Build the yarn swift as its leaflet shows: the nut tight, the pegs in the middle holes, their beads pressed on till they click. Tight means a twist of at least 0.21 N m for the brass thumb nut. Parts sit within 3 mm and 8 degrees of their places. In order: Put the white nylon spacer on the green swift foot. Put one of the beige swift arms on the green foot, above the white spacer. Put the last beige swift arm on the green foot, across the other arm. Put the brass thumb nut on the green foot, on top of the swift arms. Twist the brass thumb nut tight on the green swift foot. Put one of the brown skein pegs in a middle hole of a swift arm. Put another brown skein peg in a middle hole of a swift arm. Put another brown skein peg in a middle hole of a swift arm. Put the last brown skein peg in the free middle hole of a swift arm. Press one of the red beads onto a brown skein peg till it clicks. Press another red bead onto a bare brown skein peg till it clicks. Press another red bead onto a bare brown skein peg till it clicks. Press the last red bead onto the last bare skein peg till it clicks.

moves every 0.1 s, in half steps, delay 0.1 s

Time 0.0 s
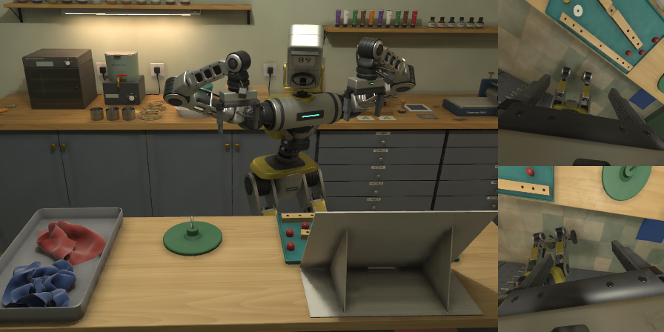C524 R494619596500600500408500460110e440597630 L593608598500600500408500460110e637586646

hold
R500496500 L500496500
R500484500e500484500 L500484500e500484500
R500470500e500470500 L500470500e500468500
R500458500e500458500 L500456500e500458500
R500448500e503450503 L500448500e496454501
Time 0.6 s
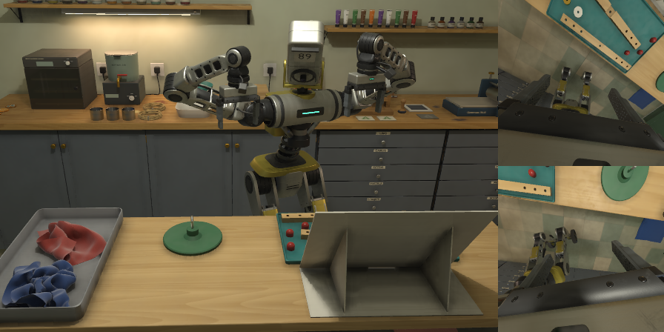C524 R494614596500600500408500460110e440593631 L594603598500600500408500460110e636582646

R500448500e503450503 L500448500e494454500
R500456500e501456501 L500456500e497458500
R500464500e499462499 L500464500e503462500
R500460500e499460499 L500462500e503460500
R500458500e500458500 L500458500e500458500
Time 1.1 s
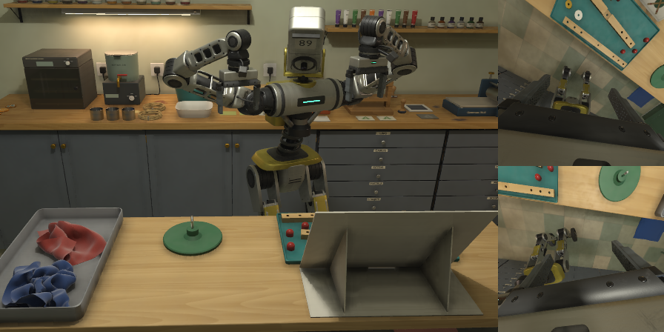C524 R494602596500600500408500460110e440581631 L593591598500600500408500460110e636571646

R500458500e500458500 L500458500e500458500
R500458500e500458500 L500458500e500458500
R500460500e499460499 L500460500e500458500
R500470500e497468497 L500468500e506462500
R500484500e496480496 L500482500e507476499
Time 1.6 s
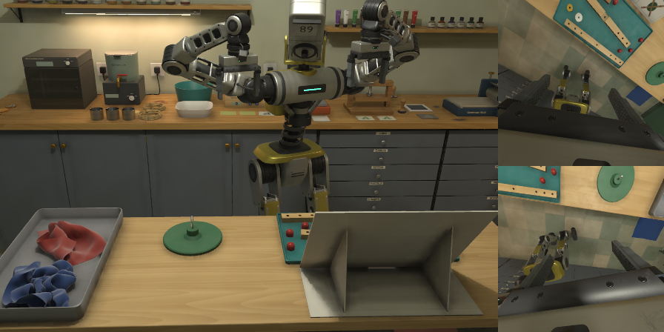C524 R494591596500600500408500460110e440570631 L593580598500600500408500460110e636559646

hold
hold
L500500500
hold
hold
B500500498
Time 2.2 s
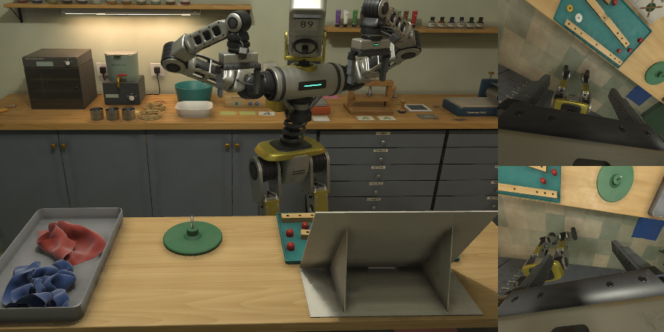C524 R494590596500600500408500460110e440567630 L593579598500600500408500460110e637556646

B500500493
B500500486
B500500479
R499500501 B500500472
B500500465
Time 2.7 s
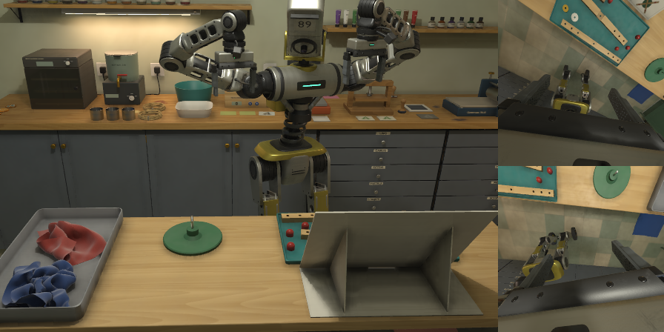C524 R490590598500600500407500464110e438567635 L589579596500600500407500464110e635556642

B500500458
L497500500 B500500452
B500500447
B500500441
R499500501 B500500436
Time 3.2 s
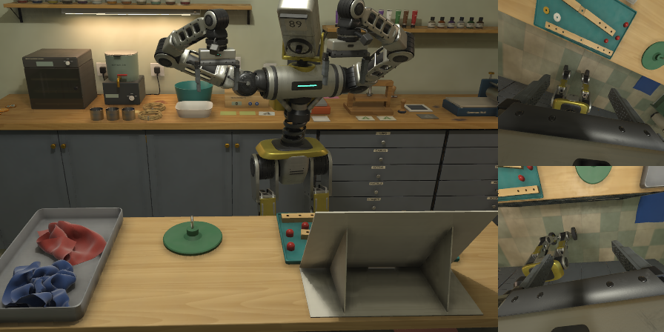C524 R475590610500600500402500481110e430568653 L572579590500600500402500481110e626556629

B500500431
B500500427
B500500424
B500500421
B500500418
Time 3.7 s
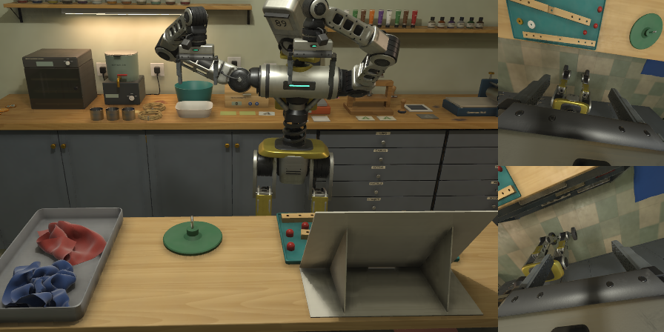C524 R457590633500600500400500507110e425568685 L546579588500600500400500507110e608556611

B500500416
B500500415
B500500414
B500500414
B500500414
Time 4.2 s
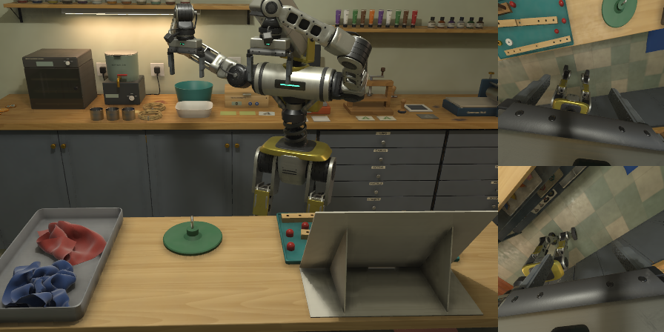C524 R444590664500600500407500538110e430568723 L514579594500600500407500538110e582556597

B500500415
B500500417
B500500420
B500500422
B500500425
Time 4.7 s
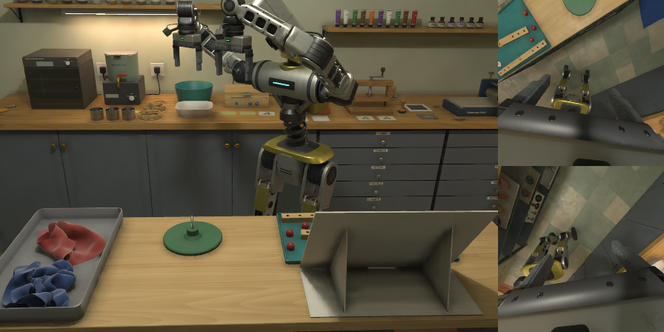C524 R442590698500600500423500564110e447568758 L487579609500600500423500564110e552556592

B500500429
B500500434
B500500439
B500500444
B500500450
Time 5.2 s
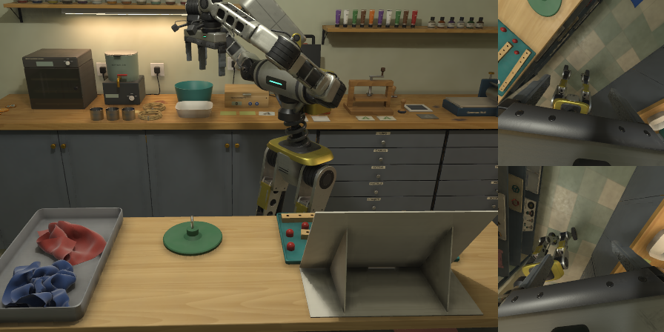C524 R448590726500600500443500582110e472568786 L468579629500600500443500582110e523556595

B500500456
B500500462
R499498499 B500500468
B500500475
B500500483
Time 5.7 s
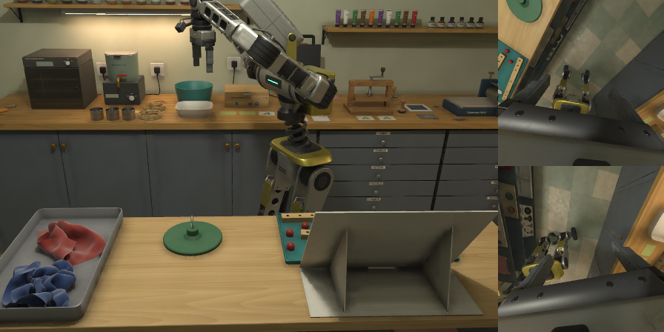C524 R453590739500600500454500589110e484568794 L462579639500600500454500589110e513556599

R500500497 L500500497 B500500490
B501500496
B508500500
B519500501
R496502498 B532500500
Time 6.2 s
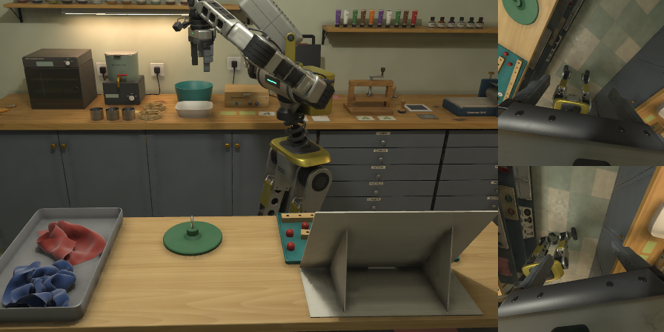C524 R453589740500600500456500590110e486567795 L459578641500600500456500590110e509556599

B543500499
B553500499
B559500500
B564500500
B566500500
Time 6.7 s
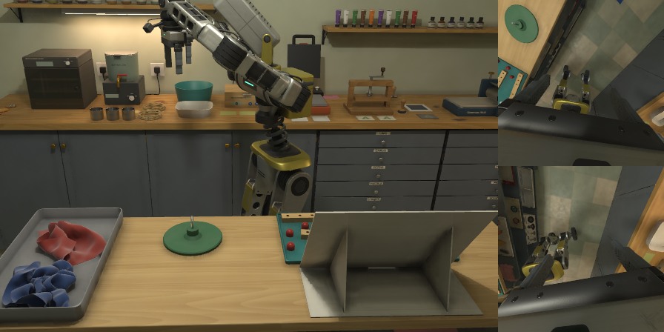C524 R429590728500600500456500590110e465567785 L435579629500600500456500590110e487556589

L500500500 B565500499
B562500499
B557500500
B550500500
B541500500
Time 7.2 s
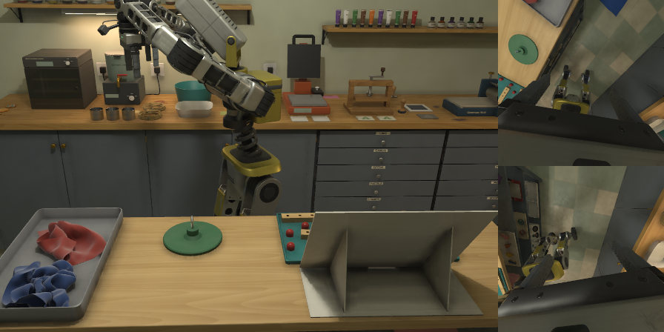C524 R399590714500600500456500590110e435567771 L405579615500600500457500590110e457556574

B530500500
B518500500
B506500501
B500500507
B499500517
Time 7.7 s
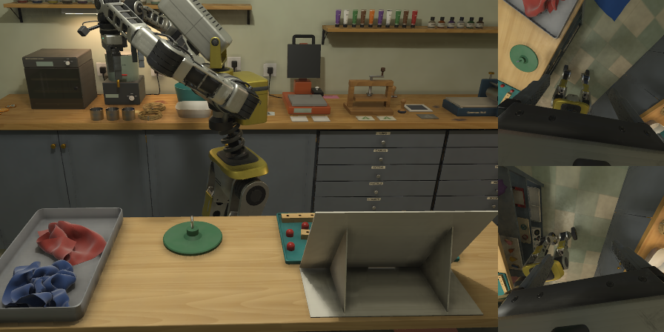C524 R389590709500600500456500590110e422567764 L395579610500600500456500590110e444556568

B500500528
B500500539
R499500499 L500500497 B501500548
R501500499 B501500557
R500500497 B500500564
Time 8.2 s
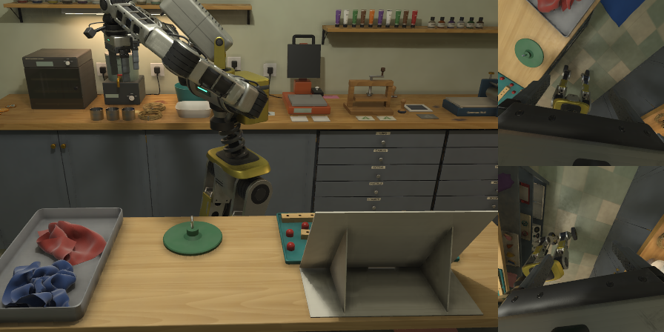C524 R383590696500600500445500583110e411567757 L403579598500600500445500583110e455556564

B500500571
L501500499 B500500575
L501500499 B500500579
R499500499 B500500581
B500500581
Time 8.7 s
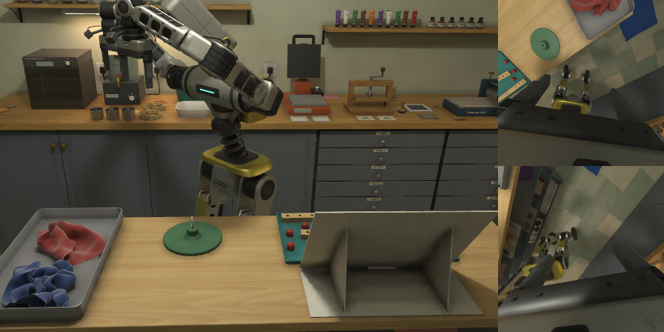C524 R377590667500600500424500565110e387567734 L422579578500600500424500565110e481556560

B500500579
B500500576
B500500572
B500500567
B500500560
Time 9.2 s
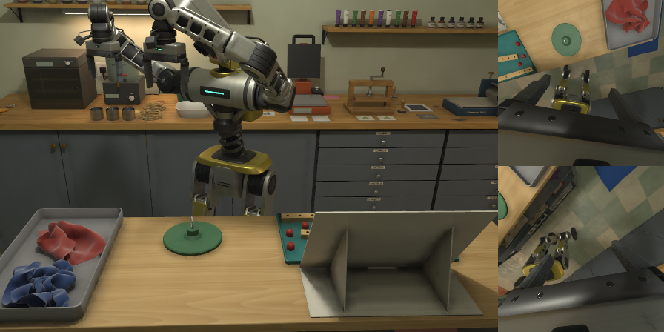C524 R378590636500600500409500541110e369567703 L447579564500600500409500541110e509557563

B500500552
L499500501 B500500542
R500500503 B500500532
B500500521
L499500501 B500500510
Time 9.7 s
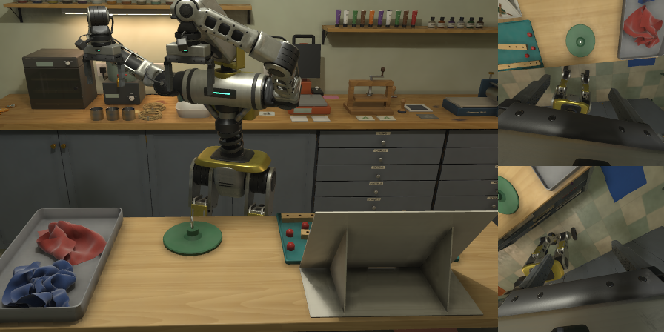C524 R383590619500600500403500526110e363567681 L462579559500600500403500526110e525556568

R499500501 L497500500
hold
hold
hold
L521520499500498500460e531496498
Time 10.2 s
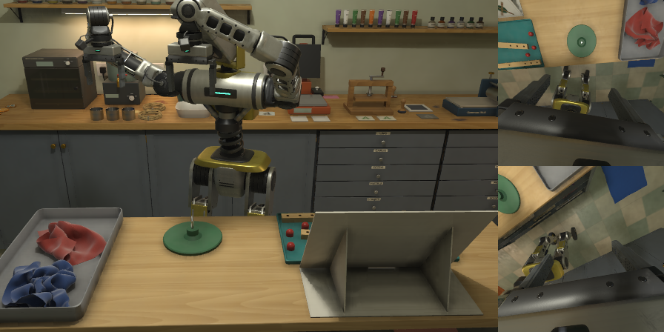C524 R383590619500600500403500525110e363567679 L463579558500600500403500525110e526556569

L541540500500494500460e564494500
L562558499500490500460e588492505
L574568496500488500482e596500505
L581572495500488500500e596518500
L581570495501488501500e592534498
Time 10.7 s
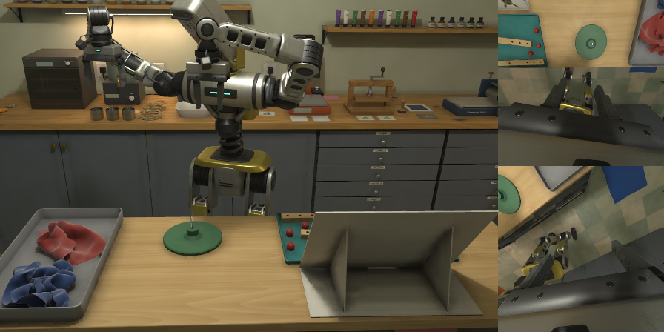C524 R383589619500600500403500525110e363567679 L477592558500600499402500518052e543556570

L584568492503488500500e588540502
L585566488501488499500
L587562487500488500500
L589560487500486500500
L591558485500486500500
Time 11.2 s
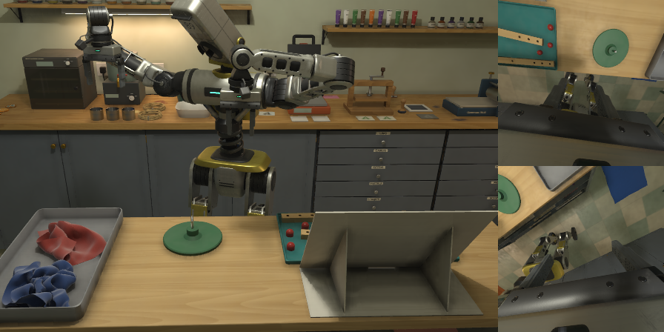C524 R383590619500600500403500525110e362567679 L499610555499600500400499507052e566566571

L592556484499486499500e575542536
L592552484500488497500e573540541
L594550485501486499500e568544546
L595550490500486500500e567548553
L598550493500486500500e561546558
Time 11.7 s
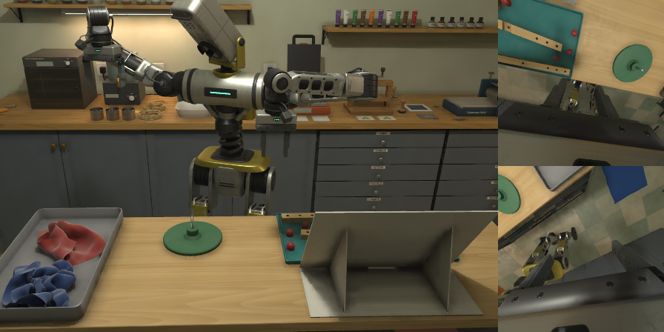C524 R383590619500600500403500525110e362567679 L524624551500600500400500494052e587578581

L598548498499486499500
L596546502499486499500
L596546508501486499500
L597546515501486499500
L597546518500484500500
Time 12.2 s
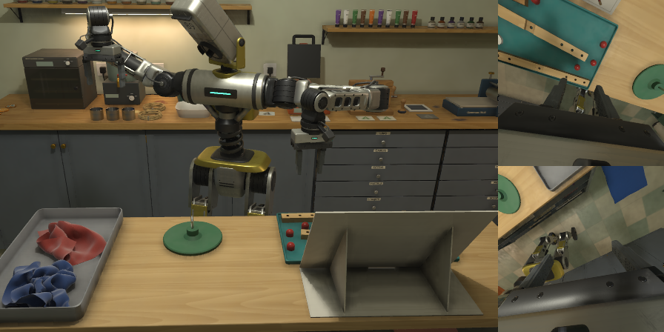C524 R383590619500600500403500525110e363567679 L550637552500600500402500481052e602591598

L597544521499484499500
L597544521499486499500
L596544519501486499500
L597544518501486499500
L597546518500486500500
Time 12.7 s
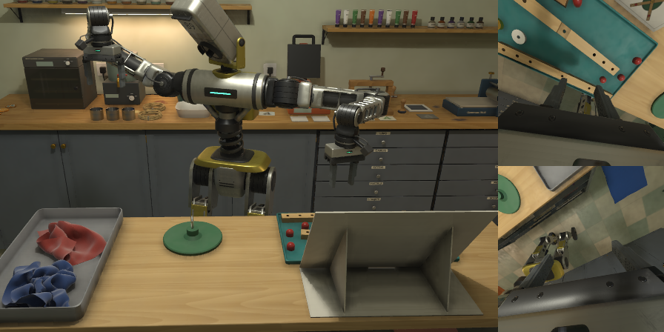C524 R383590619500600500403500525110e363567679 L576649557500600500405500468052e609601619

L596546517499486499500e501520554
L596546514499486499500e499520542
L596548511500486500500
L596550508500484500500
L592550507500486497500
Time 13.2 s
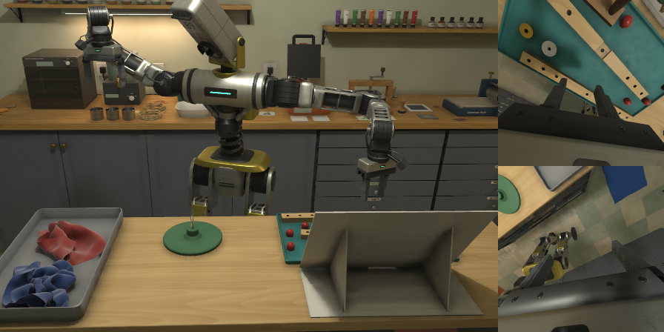C524 R383590619500600500403500525110e362567679 L602662561499600500410499456052e609606632

L583548504500488497500e500502500
L571540502500490500500e500502494
L557530499500492500500e499504493
L540522501499494499500e500502492
L524514499499496499500
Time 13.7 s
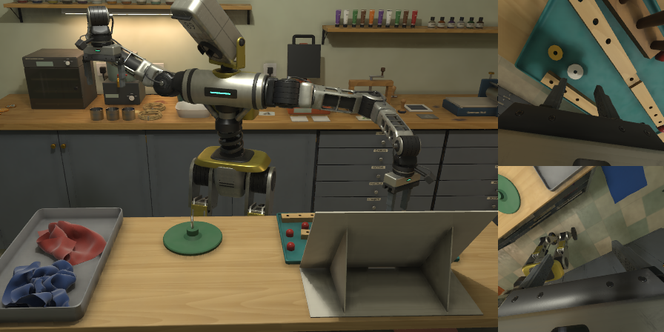C524 R383589619500600500403500525110e363567679 L621673562500600501415500447052e609606632

L513508502
hold
L500500500
hold
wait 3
L500518503
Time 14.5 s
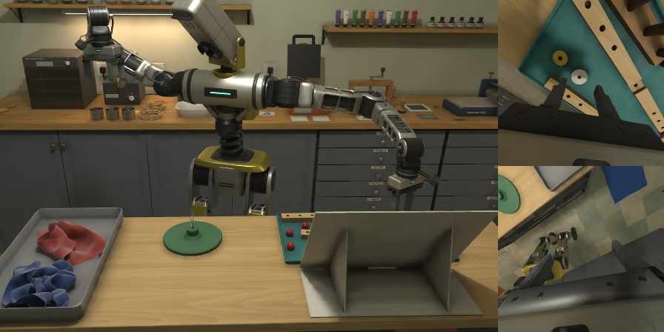C524 R383590619500600500403500525110e363567679 L623674562500600500416500446052e609606631

L501538504
L501546504500498500500
L501544504
L500536503
L500528500
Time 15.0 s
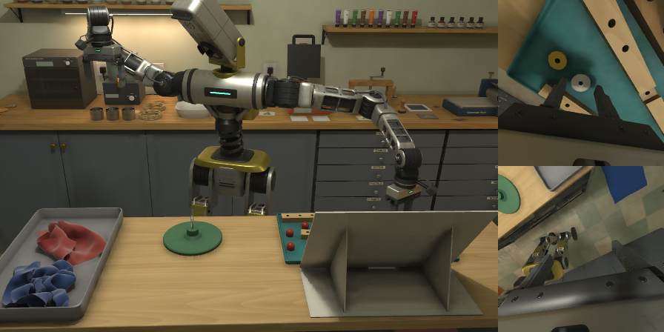C524 R383590619500600500403500525110e363567679 L623685563500600500416500445052e609606629

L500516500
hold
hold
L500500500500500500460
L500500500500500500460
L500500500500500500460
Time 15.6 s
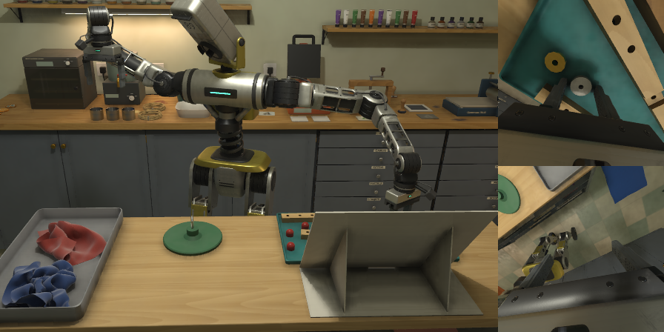C524 R383590619500600500403500525110e363567679 L623687563500600500416500445050e609605629

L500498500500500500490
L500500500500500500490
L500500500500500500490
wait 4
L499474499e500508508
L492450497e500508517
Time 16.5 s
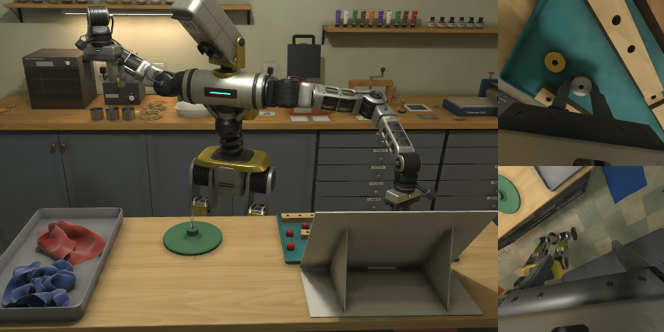C524 R383590618500600500403500525110e363567679 L623686563500600500416500445036e609606629

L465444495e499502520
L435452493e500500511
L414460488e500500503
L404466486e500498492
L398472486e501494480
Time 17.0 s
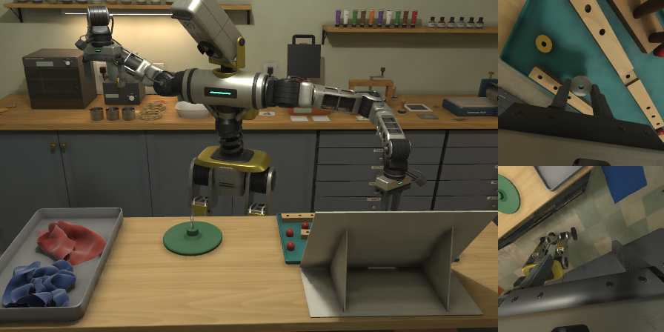C524 R383590619500600500403500525110e362567679 L611674561500600500416500445037e609606632

L394476485e501490472
L393480486e500490462
L394482485
L394484485
L394488482
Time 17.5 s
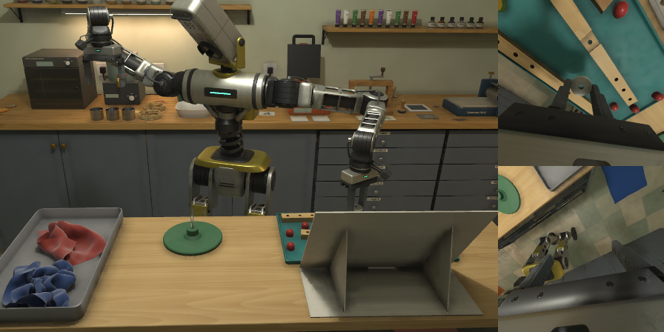C524 R383590619500600500403500525110e363567679 L584668557501600500416501445036e609604624

L394490482
L394492482
L393492480
L393494480
L393494483e453466410
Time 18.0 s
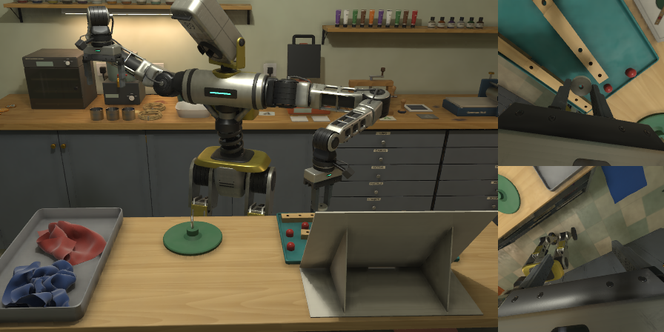C524 R383590619500600500403500525110e363567679 L556665552501600500416501445036e604597604

L393494486
L394494487
L394498490
L393498492
L391496490e416482429
